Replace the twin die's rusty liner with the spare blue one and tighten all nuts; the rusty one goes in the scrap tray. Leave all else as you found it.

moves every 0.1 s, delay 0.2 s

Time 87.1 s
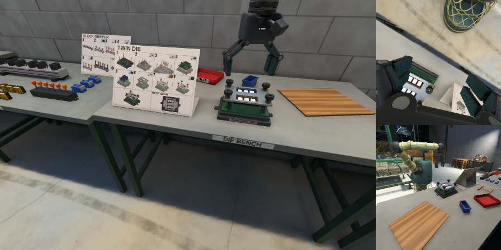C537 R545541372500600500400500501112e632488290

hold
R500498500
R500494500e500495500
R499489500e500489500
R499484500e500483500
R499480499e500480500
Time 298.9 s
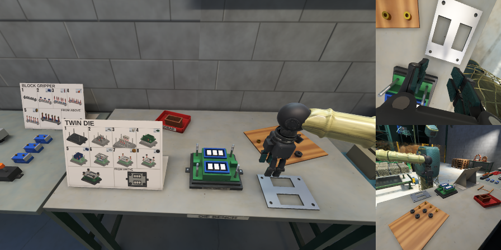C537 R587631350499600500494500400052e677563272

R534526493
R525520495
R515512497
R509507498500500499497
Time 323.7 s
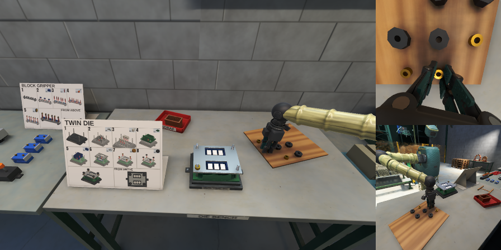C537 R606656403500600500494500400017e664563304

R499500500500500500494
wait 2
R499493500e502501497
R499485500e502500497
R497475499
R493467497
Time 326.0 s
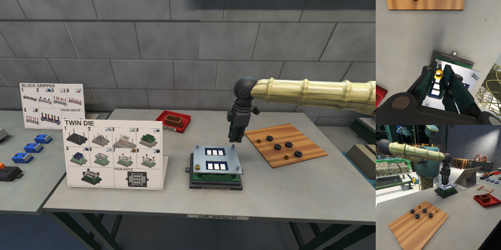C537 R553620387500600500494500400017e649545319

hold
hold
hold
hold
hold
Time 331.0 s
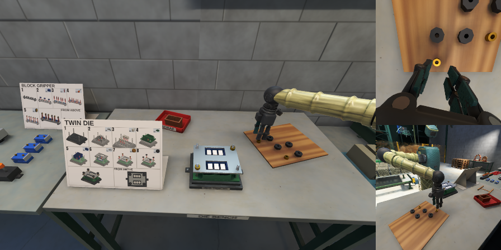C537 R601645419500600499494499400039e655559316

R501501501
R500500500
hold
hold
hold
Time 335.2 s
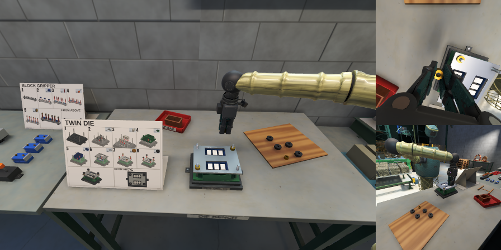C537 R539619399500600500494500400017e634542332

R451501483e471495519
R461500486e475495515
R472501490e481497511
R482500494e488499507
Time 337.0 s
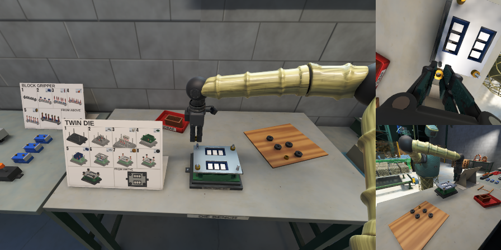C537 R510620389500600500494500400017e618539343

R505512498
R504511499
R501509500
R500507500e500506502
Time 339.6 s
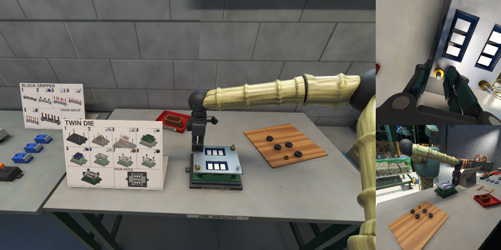C538 R512630389500600500494500400036e619543344

R520474500e517492486
R533484500e526496481
R546493501e535502476
R555498502e539507472
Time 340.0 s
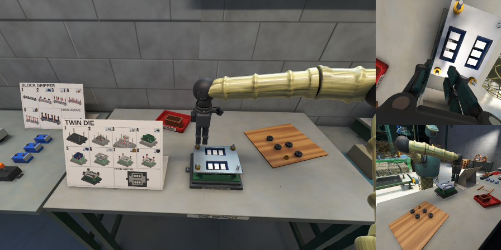C537 R523619389500600501494501400036e627539338

R559500502e541509468
R559500502e539510467
R558499501e536510467
R557500501e534509466
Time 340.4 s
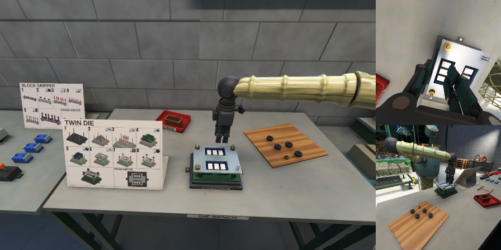C537 R548619389499600500494500400036e644543324

R558503501e531512467
R558507502500500499503e529513467
R557513502e526516469
R555517502e523517471
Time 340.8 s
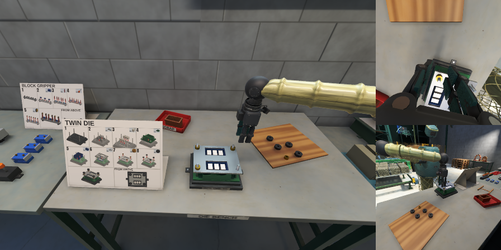C537 R570621389499600500494500400038e658548309

R554521502e521517472
R552524501e518517474
R552525501e517517474
R552524501e514516477
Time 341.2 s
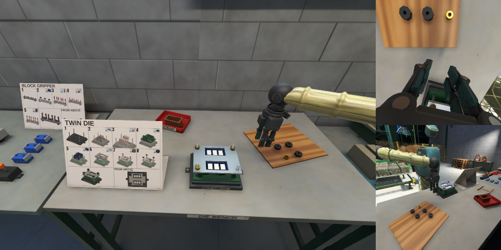C537 R597631389500600500494500400039e667556296

R552524502e513514477
R549524501e511512479
R540520501e508512485
R530514501
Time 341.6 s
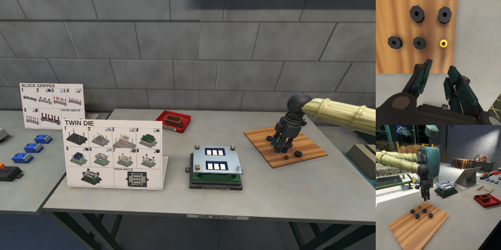C537 R618642390499600500494500400039e673562286

R520509501
R511505500
R505502500
R502501500
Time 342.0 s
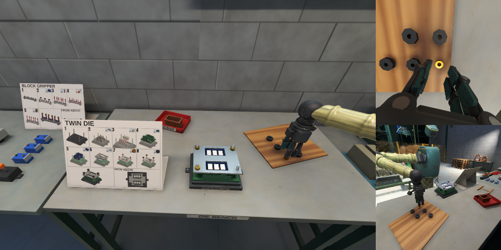C537 R626646390500600500494500400039e674565282

hold
hold
hold
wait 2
R499504499
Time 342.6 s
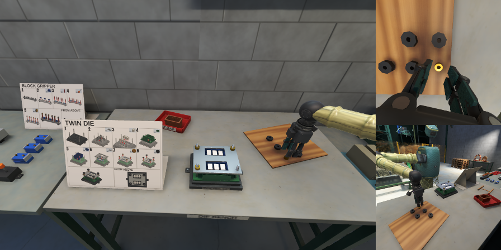C537 R627646390500600500494500400039e674565282

R500509499500500500497
R500517499
R500521500
R500518500
R499511500
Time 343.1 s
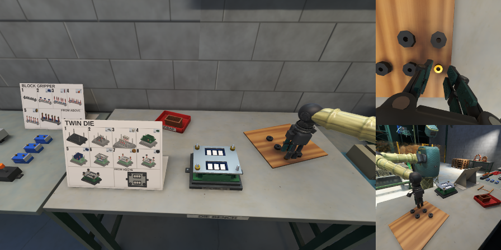C537 R627652389500600500494500400036e674566283

R499505499
hold
hold
R499499500500500500476
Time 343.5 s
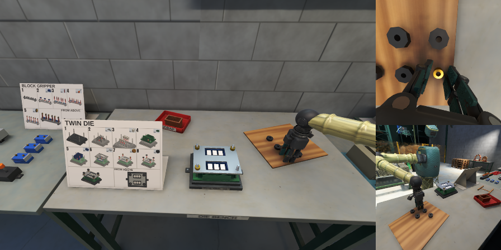C537 R627656389500600500494500400036e674567284

hold
hold
hold
hold
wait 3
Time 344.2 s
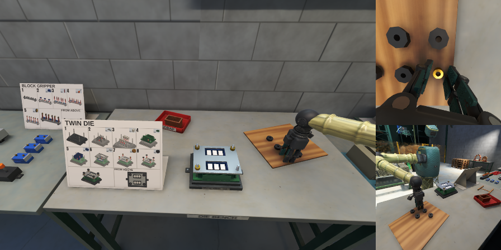C537 R627656389500600500494500400017e674567284

hold
R500499500500500500494
hold
hold
hold
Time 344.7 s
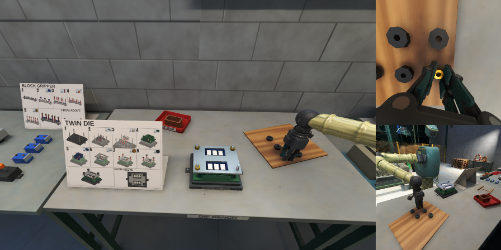C537 R627656390500600500494500400017e674567284

R499492500
R498483499
R495473498
R489467495e501496496
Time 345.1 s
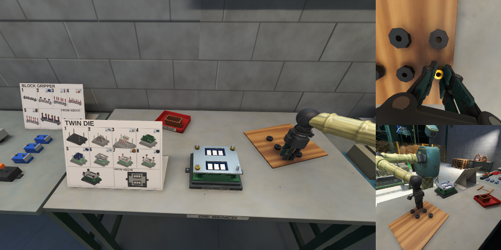C538 R627653389500600500494500400017e674566283

R475468489
R462473483
R453476480
R449477479
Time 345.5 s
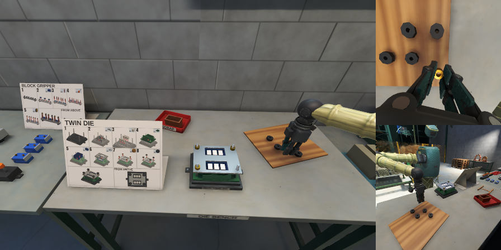C537 R615638384500600501494501400017e674563281

R447477478e495491510
R448478477e493491513
R448478477e491489516
R447477478e489486519
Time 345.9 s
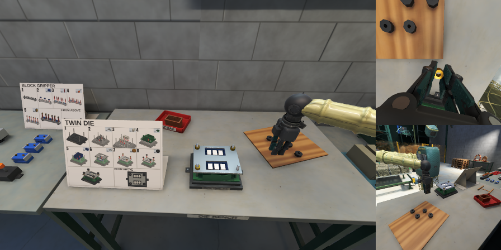C537 R596630376501600501494501400017e672559285

R446479478
R446483477
R446488476
R447492477e479485529
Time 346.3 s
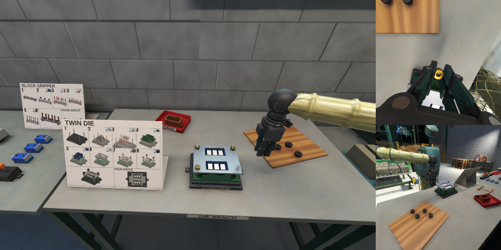C537 R570621366501600501494501400017e667552294

R454497481e481490527
R465501485e483493522
R477502490e489495514
R486501494e493499509
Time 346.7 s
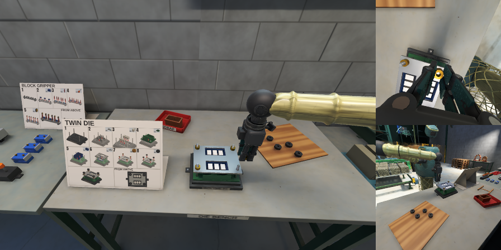C537 R553620359501600500494500400017e660546305

R492500497e496499505
R496500499
hold
hold
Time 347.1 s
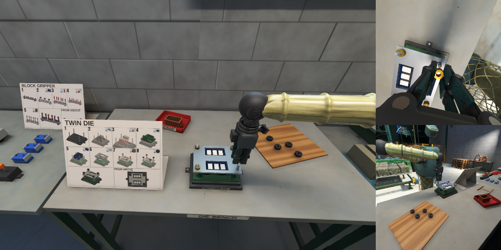C537 R550620358500600500494500400017e657545308

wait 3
R501505499
R504509498
R504512498
R503511499
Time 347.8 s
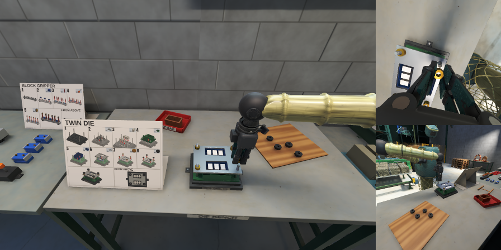C537 R550622358500600500494500400017e658546308

R501510500
R500508500
R500506500
R499505500
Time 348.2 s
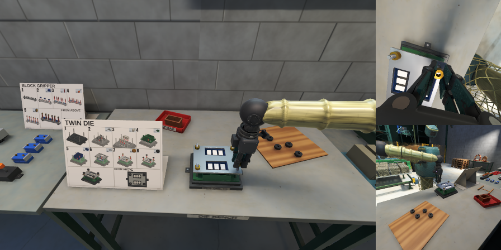C537 R552626357500600500494500400017e659548307

hold
hold
hold
R500505499
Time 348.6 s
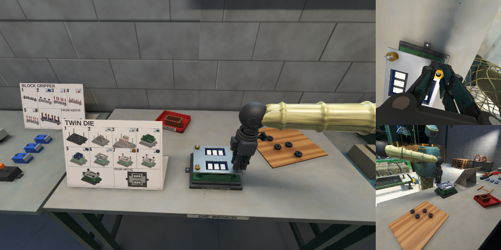C537 R551628357500600500494500400017e658548308

R500510499
R500513500e499508503
R500512500e499508503
R500507500
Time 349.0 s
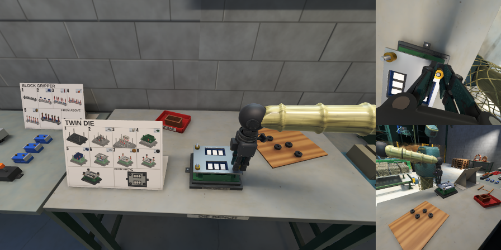C537 R552631357500600500494500400017e658550309

R499501500500500500519
hold
hold
hold
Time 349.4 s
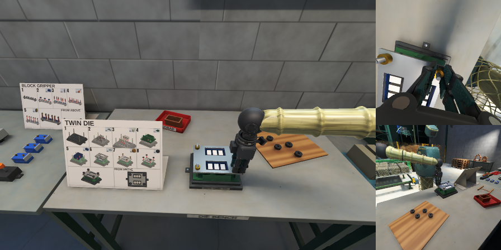C537 R552633357500600500494500400037e658551309

R500500499
hold
hold
hold
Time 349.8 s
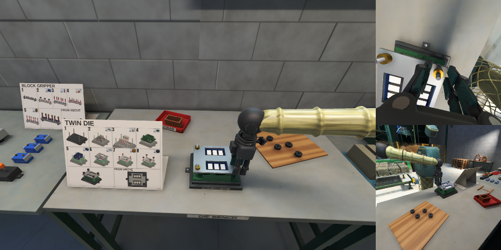C537 R552633357500600500494500400036e658551309

R499493500
R500484501
R501474502
R505470503500498500500e504492491
R514475510500493500500e507498488
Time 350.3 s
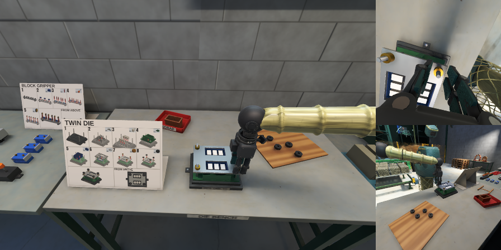C537 R552629358500600500494500400036e659548307

R524485518500489500503e511504485
R535494526500484500500e513509483
R543500531500481500503e513511482
R545506533500479499500e513513484
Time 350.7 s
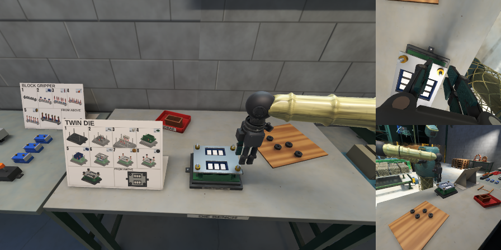C537 R560620363499600500506500400039e663549301

R545510533500479499500
R545516533500478499500
R544520532501478500504
R543521531501479500500
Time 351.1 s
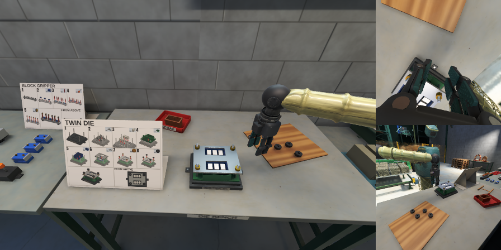C537 R582624378500600499541499409042e667554295

R543521532501479499500e503511498
R543522532501479499503e502512500
R543522532501479499505e500511503
R542521531501479499500
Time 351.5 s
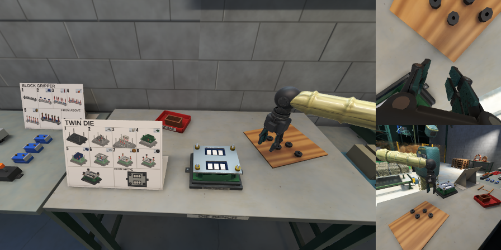C537 R598632390499600499564500423048e668559294

R540521529501480500500
R532517523501484500500
R524512517501489499500
R514507511501493499500
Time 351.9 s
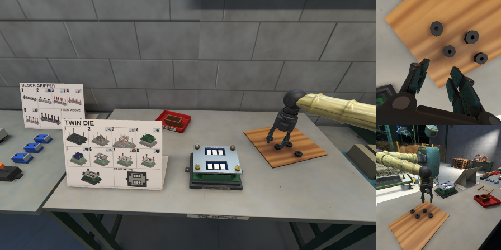C538 R618641403499600499585501448051e668561296

R507504507501495499500
R503502503
R502500501
hold
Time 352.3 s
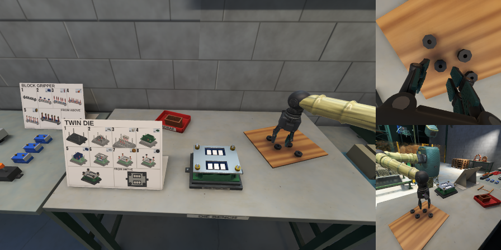C537 R623644407500600500589500455051e667562298

hold
R499500500
hold
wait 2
R499504500500499500500
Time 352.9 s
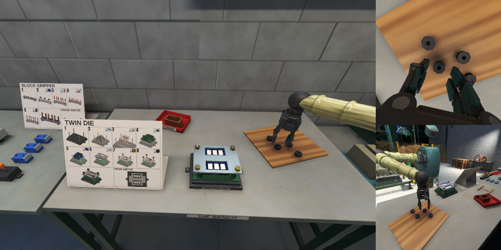C537 R623644407500600500589500454051e667562298

R500511500500499500497e500508502
R500519500
R501523499
R500519499
R499512499
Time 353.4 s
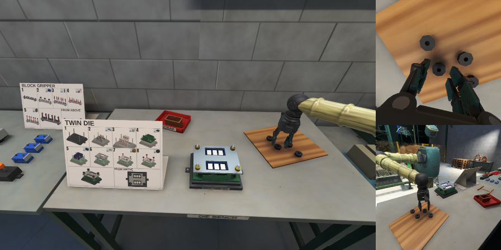C537 R623651407500600500589500455048e667565299

R499505500
hold
hold
R500499499500500500472
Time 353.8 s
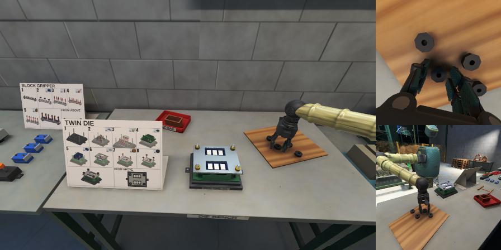C537 R623655407500600500589500455048e667566299

hold
hold
R499500500
hold
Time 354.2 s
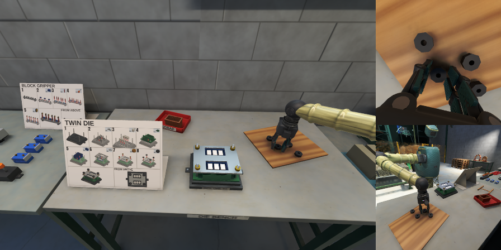C537 R624655407500600500589500455031e667566299

hold
R499492500
R499483500
R495472498500499500500
R488466494500496500500e502492495
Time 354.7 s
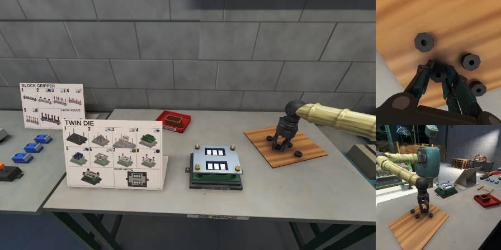C538 R623653407500600500589500455031e667565299

R475468489500490500500e501494497
R464473483500484500500
R455476479499481500500
R451475478499480500500
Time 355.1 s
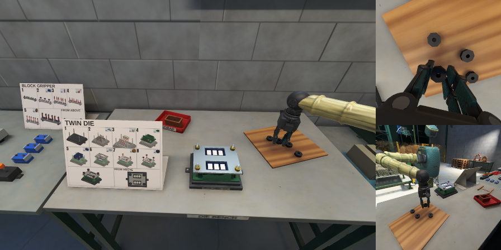C537 R614639402500600501595500468031e667561297

R449475477499479500500e495489506
R449475477500478500500e494492508
R449475477499478500500e493491510
R449476477499479501500
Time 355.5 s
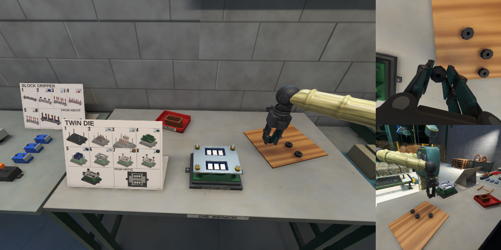C537 R596629394500600501600500494031e666557299

R447479477499479501500
R447484475499478500500
R446490475499478500500e483491522
R445495475499478501500e481493524
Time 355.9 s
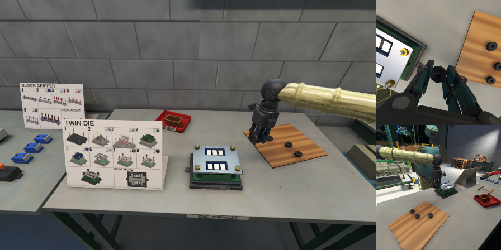C537 R573620385500600500597500526031e661551305

R445499475499478501500e478491526
R445500475500479501500e476491527
R444500474500479501500e473493529
R444501474500478501500e469493531
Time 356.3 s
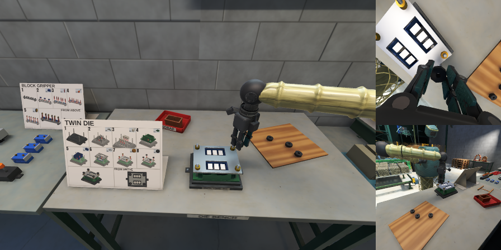C537 R547618373500600500581500559031e652547316

R445502475499479500500e467493532
R447502476499480500500e465492531
R456501480500483501500e469495525
R467500485500487501500e477497518
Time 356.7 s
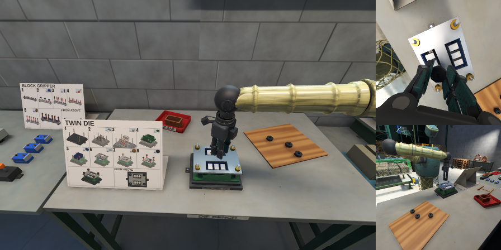C537 R527619364501600500562500578031e637543330

R480500490500492501500
R488501495499496501500
R493500498499498500500
R496500499500498500500
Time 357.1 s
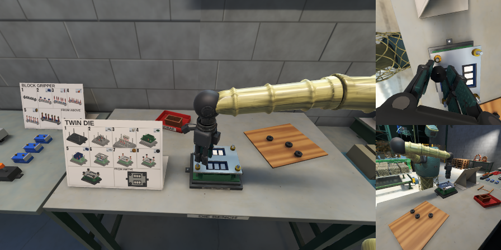C537 R514619359500600500548500588031e630542336

R498500499
hold
hold
hold
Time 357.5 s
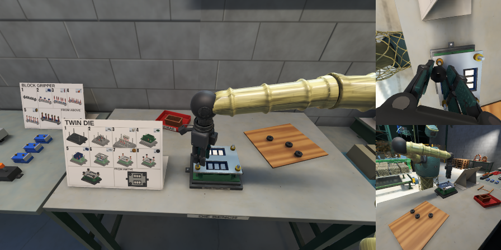C537 R513619358500600500546500589031e629542337

hold
R497504501
R494509502
R493512503
R494512503
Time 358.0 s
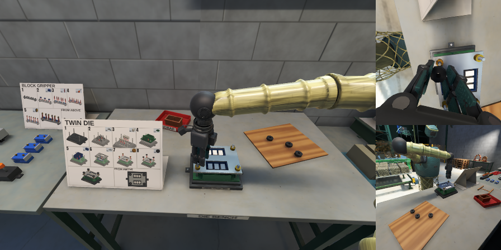C537 R512621359500600500546500589031e628542338

R497509501e497507504
R499507500e499508503
R500506500
R499506500
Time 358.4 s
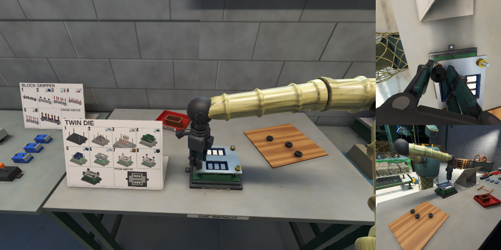C537 R510626360500600500546500589031e626545340

hold
hold
hold
R500502500
